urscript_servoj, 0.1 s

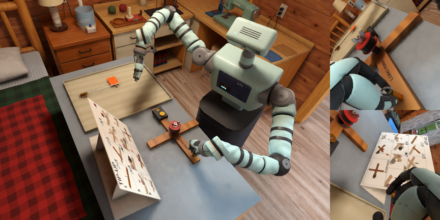R joints 48 121 -27 116 136 -53 -20, 468 -371 203, 26 -22 -94, 65 76 0, 21, tips 14 16 90, 14 63 91, 5 37 62. L joints 69 43 -38 95 125 -99 -12, 504 71 49, 1 0 -100, 16 99 0, 2, tips 13 -30 104, 14 -51 105, 6 -38 53. Torso joints 179. Base. Camera 1023 298 913, -52 -43 -74, -69 72 7
servoj([0.8294, 2.1061, -0.4685, 2.0286, 2.3711, -0.9330, -0.3468]) # right
rq_move(188) # right
set_thumb([0.014, 0.016, 0.090]) # right
set_index([0.014, 0.063, 0.091]) # right
set_middle([0.005, 0.037, 0.062]) # right
servoj([1.1985, 0.7505, -0.6666, 1.6541, 2.1866, -1.7352, -0.2064]) # left
rq_move(250) # left
set_thumb([0.013, -0.030, 0.104]) # left
set_index([0.014, -0.051, 0.105]) # left
set_middle([0.006, -0.038, 0.053]) # left
set_torso([0.179])
set_base([0.000, 0.000, 0.0000])

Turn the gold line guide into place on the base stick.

rq_move(187) # right
set_thumb([0.015, 0.015, 0.090]) # right
rq_move(246) # left
set_thumb([0.013, -0.029, 0.104]) # left
set_index([0.014, -0.052, 0.105]) # left
set_middle([0.005, -0.038, 0.053]) # left
